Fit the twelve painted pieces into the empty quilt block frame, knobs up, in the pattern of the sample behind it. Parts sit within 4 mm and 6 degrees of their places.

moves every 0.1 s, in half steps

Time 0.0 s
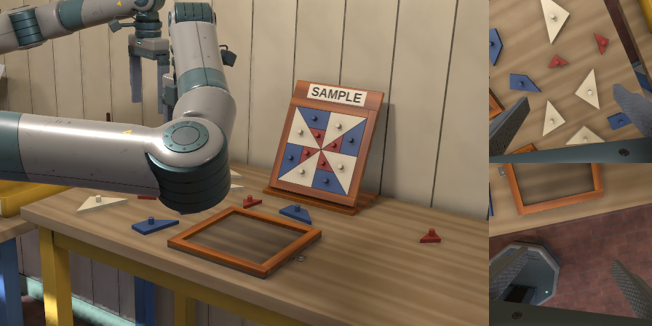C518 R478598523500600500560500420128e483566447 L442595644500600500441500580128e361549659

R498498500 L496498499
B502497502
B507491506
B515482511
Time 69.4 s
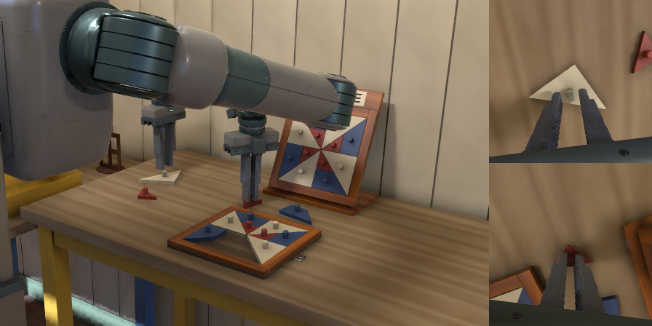C518 R507648622500600500589500545011e540566544 L448642664500600500445500417027e365562654

R498476498
R499452494500502500500e505472507
R495436477500508500500e519462493
R491438452500514500500
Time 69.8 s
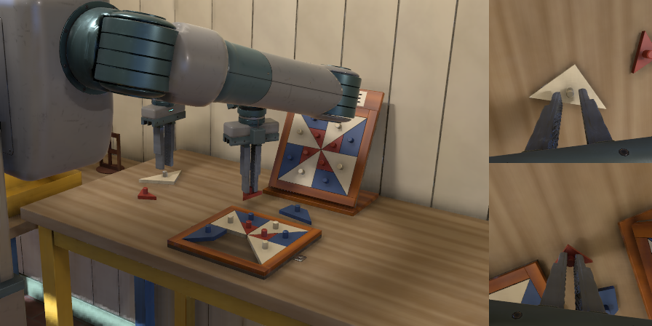C518 R506640620500600501591499542011e541562544 L448642664500600500445500417027e365562654

R484458417500524500500
R480478388498534500500
R477494371498540502500
R474500365498542502500
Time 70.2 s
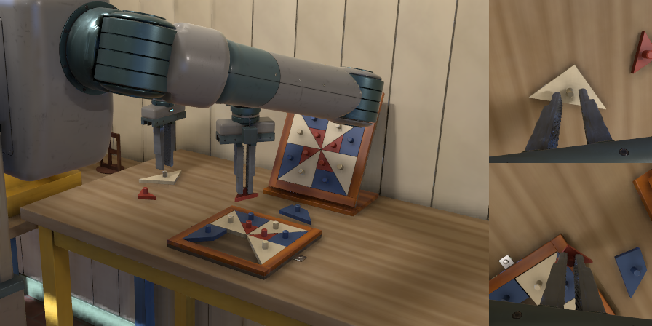C518 R502636602501600501597499523011e549561533 L449642664500600500445500417027e365562654

R474500363498542502500
R474500365498542502500e537516425
R474500373498538502500
R477502385498534502500
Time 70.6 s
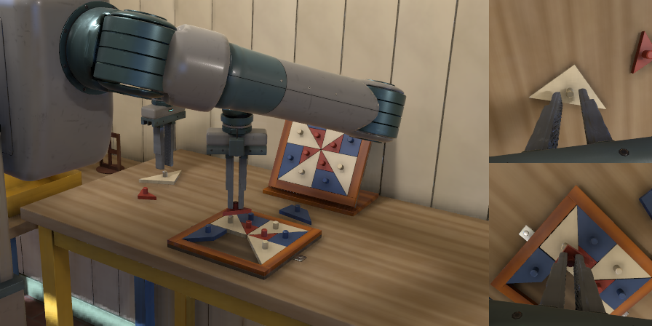C518 R498636579501600501600499499011e556564519 L448642664500600500445500417027e365562654

R481504410498528502500
R487508435498520500500
R491524464
R496538483
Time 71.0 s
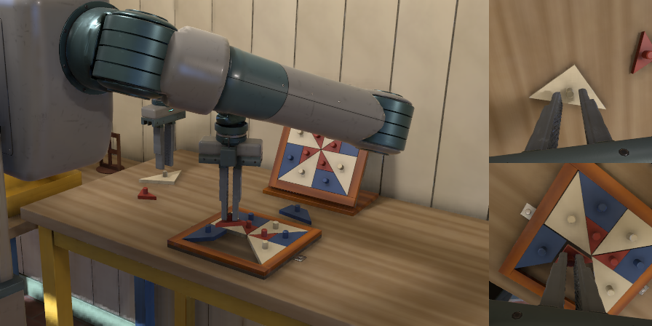C518 R495638569501600501599499488011e558567512 L449642664500600500445500417027e365562654

R499534494
hold
hold
hold
R500502498 L498510498
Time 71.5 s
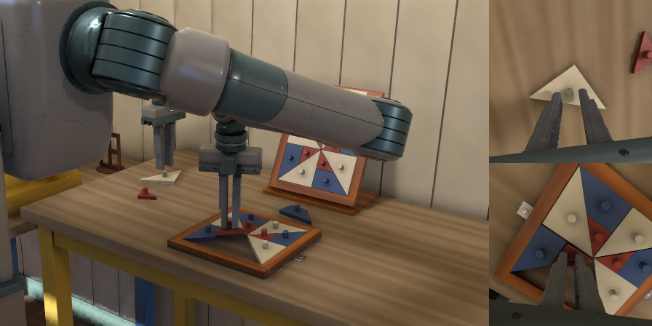C518 R495642569501600500599499488011e558570512 L449642664500600500445500417027e365562654

R500504500500502500500 L500522498
R500510500 L500528498
R498514500 L500524498
R498514498 L500516498
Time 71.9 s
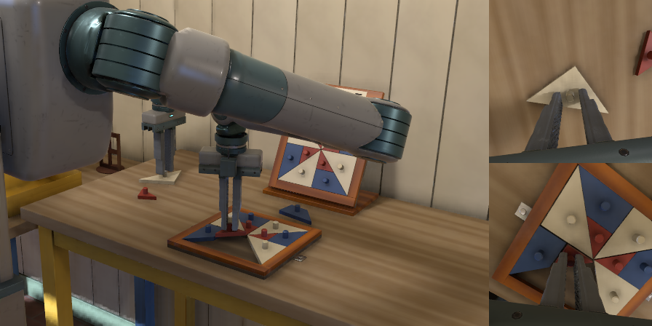C518 R496644569501600500599499487011e557571511 L449646664500600500445500417027e365564654

R498512500 L498510498
hold
R500502500
hold
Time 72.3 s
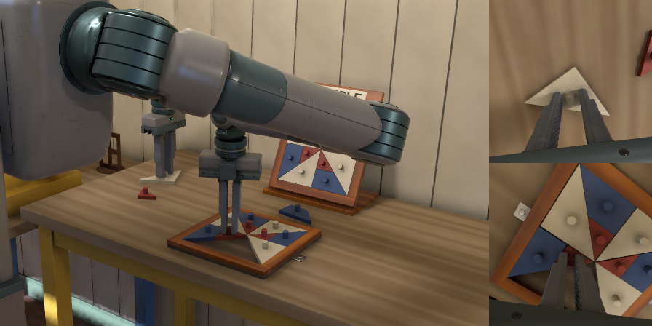C518 R495646569500600500599500487011e557572511 L448648664500600500445500417027e365564654

L500498498
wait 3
R500500498502500500514 L500498498500500500474
hold
hold
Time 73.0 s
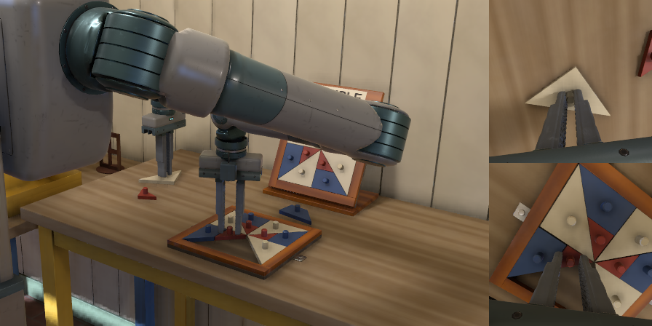C518 R495646569500600500599500487026e557572511 L449648664500600500445500417012e365565654

hold
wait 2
R498476498 L498474498
R502454500 L499450494
R514444514500502500500 L507434477500502500500
